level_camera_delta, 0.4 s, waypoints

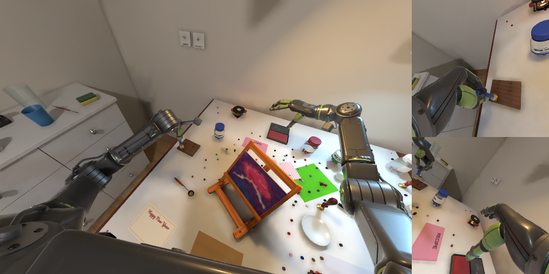R 355 426 505, -35 87 35, -63 -50 59, 96, tips 15 -12 123, 21 106 124, 4 106 125, -13 107 122, -28 104 102. L -129 499 448, -1 100 0, 14 0 -99, 3, tips 16 -37 124, 23 -49 124, 7 -60 126, -10 -42 57, -22 -42 51. Base. Head 10 48. Camera 593, 0 74 67, 100 0 0

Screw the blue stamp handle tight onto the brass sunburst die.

R500500500t500500500r500500500 L500500497500500500507t500505499i500496500m499495499r501501500l500501500 B500500500 E500500
